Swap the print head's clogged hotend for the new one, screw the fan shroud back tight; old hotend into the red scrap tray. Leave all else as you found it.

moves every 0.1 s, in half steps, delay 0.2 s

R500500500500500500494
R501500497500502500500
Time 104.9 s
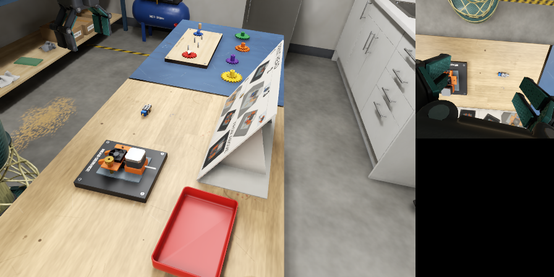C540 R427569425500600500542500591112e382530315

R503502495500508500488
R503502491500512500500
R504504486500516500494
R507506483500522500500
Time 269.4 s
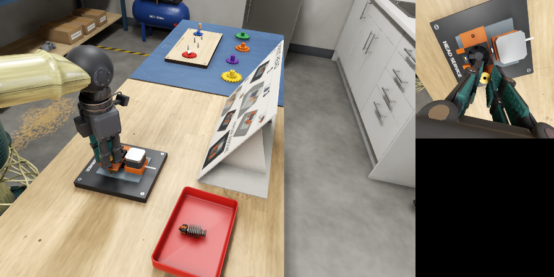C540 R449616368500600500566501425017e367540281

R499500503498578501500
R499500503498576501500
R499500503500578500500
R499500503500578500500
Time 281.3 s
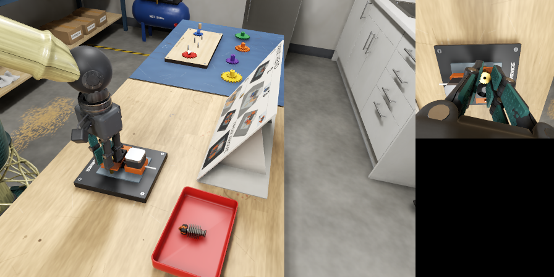C540 R449616368501600501417500556017e353502321

hold
R500500500500500500514
R500500500500500500511
hold
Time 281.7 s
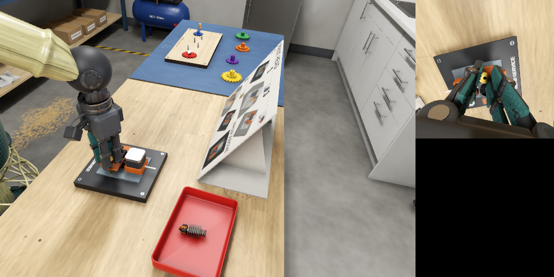C540 R449616368501600501426500568017e352501324

hold
hold
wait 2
R500500500500486500500
R501500502500450500500
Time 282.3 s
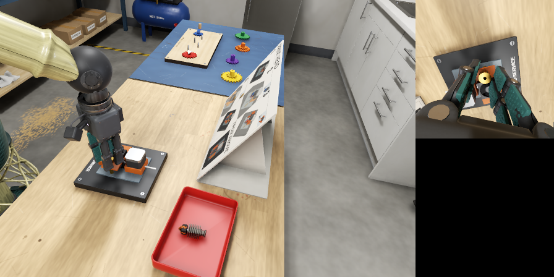C540 R449616368501600501426500568028e352501324

R500500500500422500500
R499500498499412498500
R500500500499410498500
R501500502500410500500
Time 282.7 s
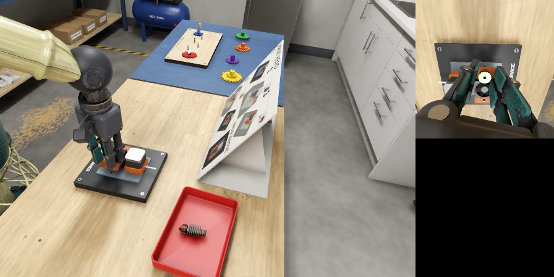C540 R449616368500600501408500539028e354505316

R500500500500412500500
R500500500500412500500
R498500501500410500500
R500502500500410500500
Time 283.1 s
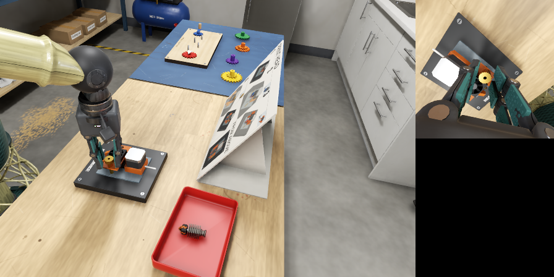C540 R449616368500600501404501471028e358514302

R500502500499410498500
R501500502499410498500
R501498502500412500500
R500500500500412500500
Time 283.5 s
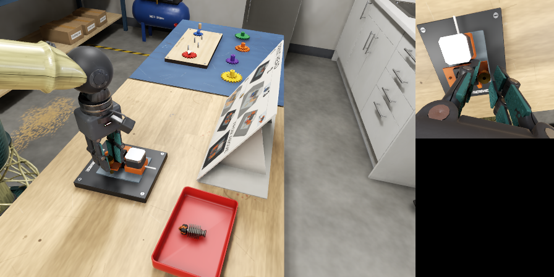C540 R449616368500600501445501417028e361524292

R500502500500410500500
R498500501500410500500
R499500503500412500500
R501500502500412500500
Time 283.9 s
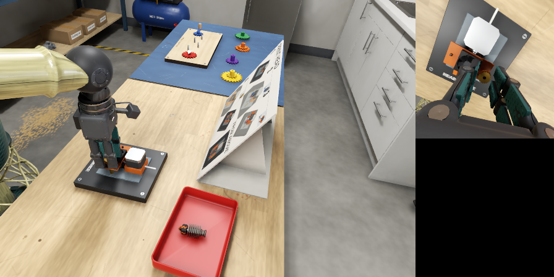C540 R449616368500600501510501401028e365534285

R500500500500420500500
R500502500500452500500
hold
R501500502500498500500
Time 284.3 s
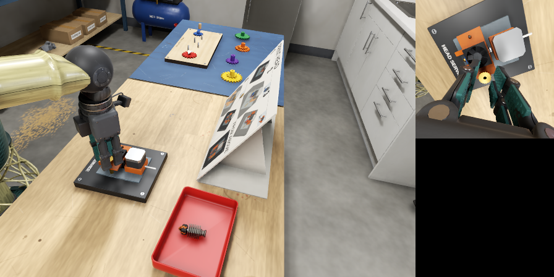C540 R449616368500600501569501427028e368542280

hold
hold
hold
R498500501500500500472
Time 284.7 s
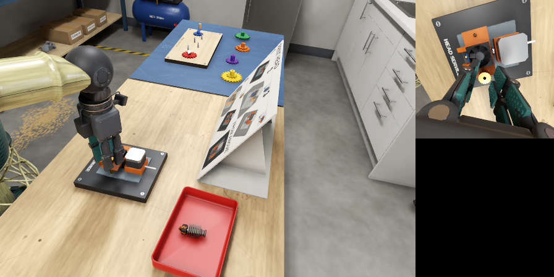C540 R449616368500600501574501433028e368543280

hold
hold
hold
hold
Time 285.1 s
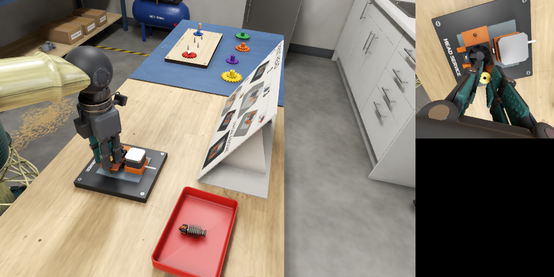C540 R449616368500600501574500433017e368543280

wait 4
R501498502500508500500
R501498502500536500500
R501498502500564500500
R500498500500576500500
R500498500500578500500
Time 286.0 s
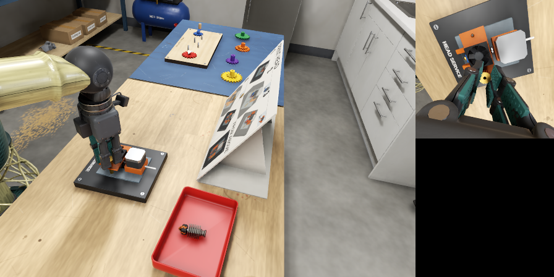C540 R449616368500600501565500424017e368541281

R500498500501578502500
R500498500501578502500
R501498502500578500500
R501498502500578500500
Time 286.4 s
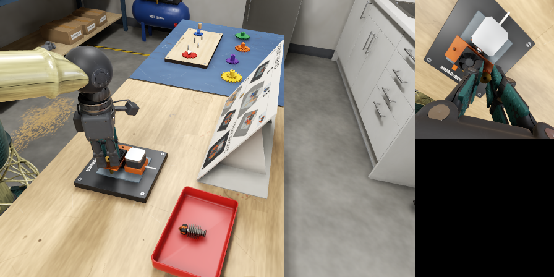C540 R449616368500600501512501401017e365534285

R501498502500578500500
R500498500500578500500
R500498500501576502500
R500498500501576502500
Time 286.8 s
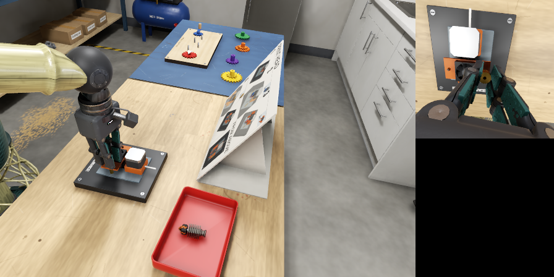C540 R449616368500600501453501412017e362525291

R501498502498578501500
R501498502498578501500
R501498502501578502500
R501498502501578502500
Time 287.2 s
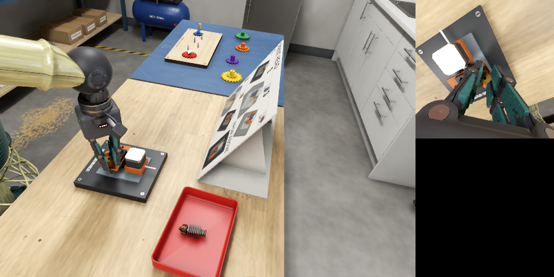C540 R449616368500600502412501453017e359517299

R500498500498578501500
R500498500498576501500
R500498500501576502500
R500498500501578502500
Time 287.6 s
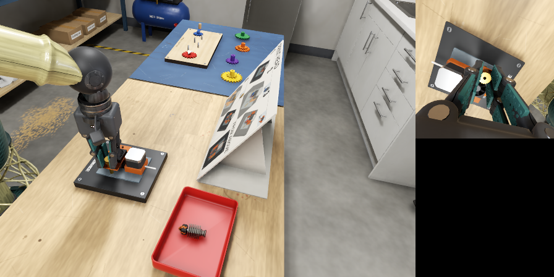C540 R449616368501600502401501511017e355509309

R501498502499570503500
R501498502498540501500
R500498500498512501500
hold
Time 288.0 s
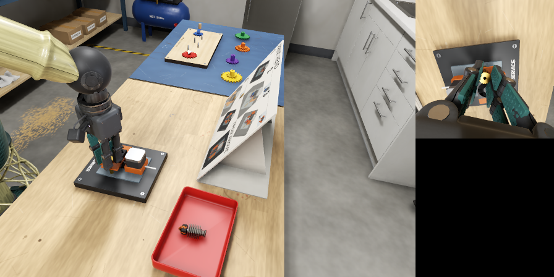C540 R449616368501600502423500563017e353502321

hold
R500500500500500500515
R500500500500500500511
hold
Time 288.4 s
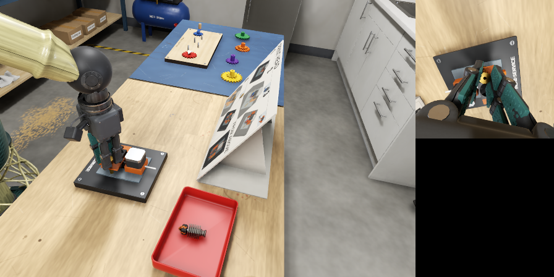C540 R449616368501600501426500568017e352501323

hold
hold
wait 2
R500500500500492500500
R499500503500458500500
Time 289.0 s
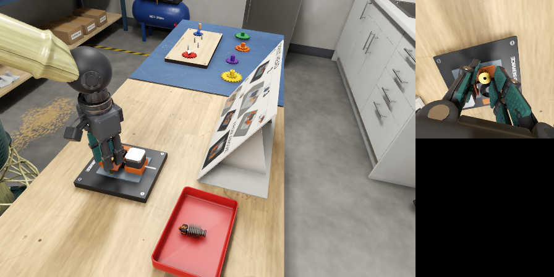C540 R449616368501600501426500568028e352502323

R498500501500426500500
R501500497499412498500
R502500499499410498500
R501500502500410500500
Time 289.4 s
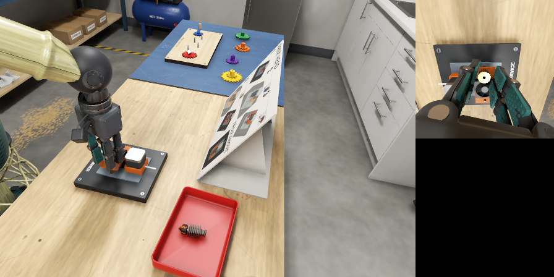C540 R449616368500600501410500543028e354505316

R499500503500410500500
R500500500500410500500
R500500500500412500500
R500500500500412500500
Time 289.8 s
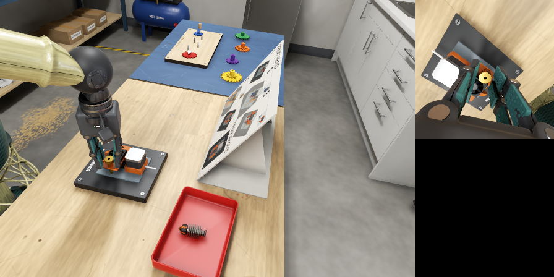C540 R449616368500600501403501475028e358514302

R500500500499410498500
R498500501499410498500
R498500501500412500500
R501502502500410500500
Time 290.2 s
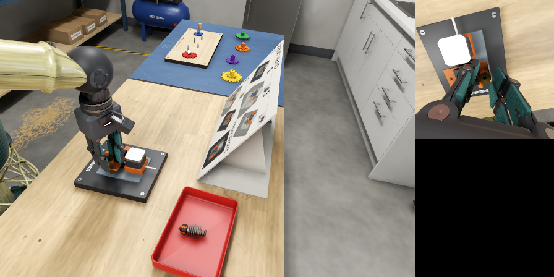C540 R449616368500600501442501419028e361524292

R502502499500410500500
R500500500500412500500
R501500502500412500500
R501500502499410498500
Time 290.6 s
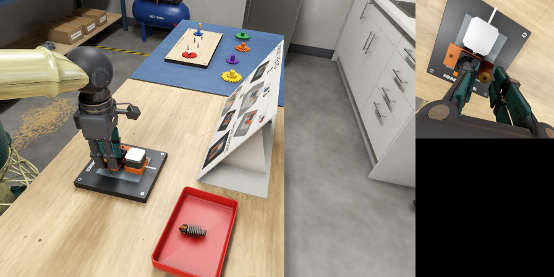C540 R449616368500600501507501400028e365534285

R500500500499414498500
R497500499500446500500
R500500500500480500500
hold
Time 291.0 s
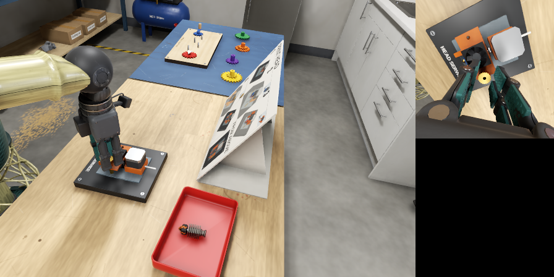C540 R449616368500600500568500426028e368542280

R499500503
R499500503
hold
hold
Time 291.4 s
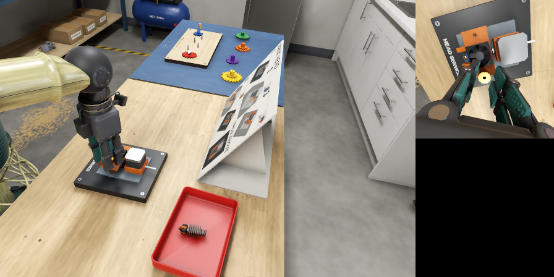C540 R449616368500600500574500433028e368543280

hold
R500500500500500500472
hold
hold
hold
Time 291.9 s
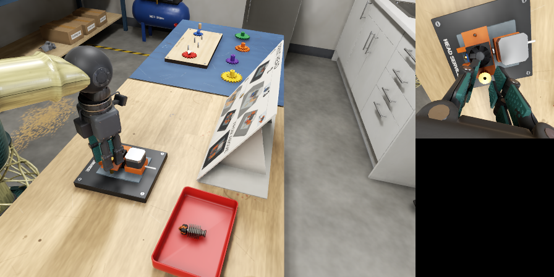C540 R449616368500600500574500432025e368543280

hold
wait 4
R500500500501516502500
R500500500501546502500
R500500500501570502500
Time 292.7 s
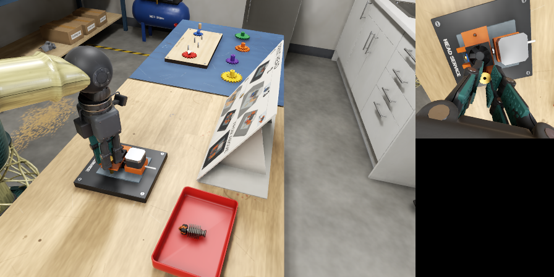C540 R449616368500600500574500432017e368543280

R501500502501578502500
R501500502501578502500
R500500500500576500500
R500500500500576500500
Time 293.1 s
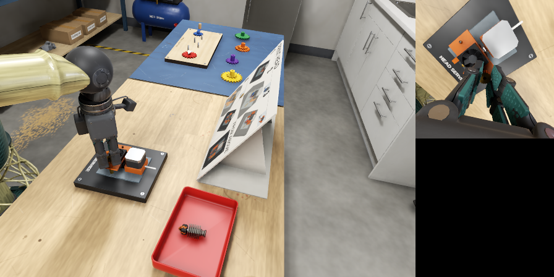C540 R449616368500600501536501407017e366538283

R500500500501578502500
R501500502501578502500
R499500503501578502500
R499500503500578500500
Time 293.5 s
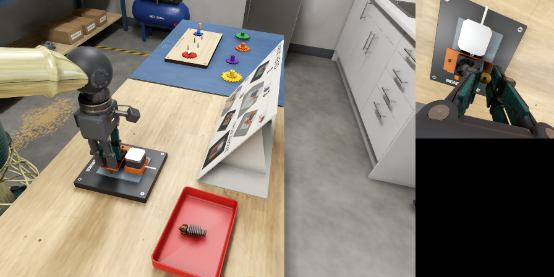C540 R449616368500600501477501403017e363530288

R499500503499576503500
R501500502501576502500
R501500502501578502500
R500500500500578500500
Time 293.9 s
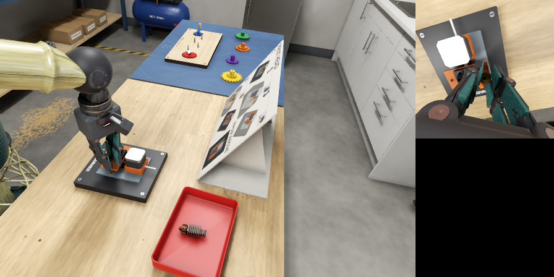C540 R449616368500600502426501432017e360521295

R500500500498578501500
R501500502499578503500
R501500502501578502500
R501500502501576502500
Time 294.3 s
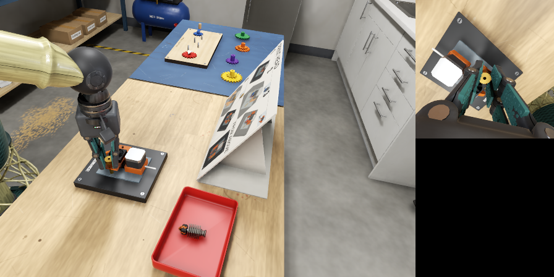C540 R449616368501600502401501486017e357513304

R501498502498576501500
R499498503498578501500
R501498502499562503500
R500498500501530502500
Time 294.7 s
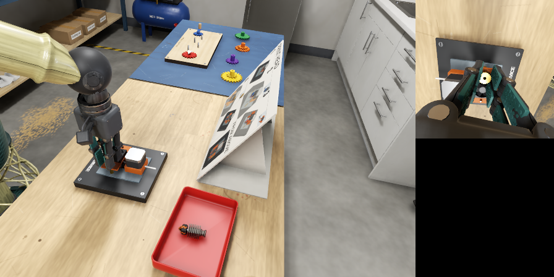C540 R449616368501600502410500544017e354505315

R500498500500508500500
hold
hold
R500500500500500500514
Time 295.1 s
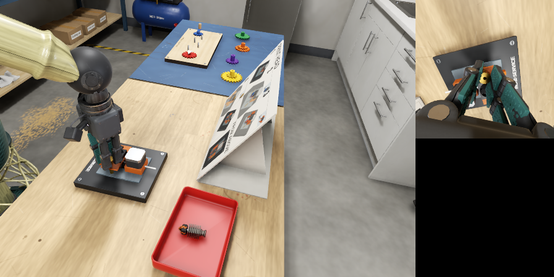C540 R449616368501600501427500568017e353502322

R500500500500500500511
hold
hold
hold
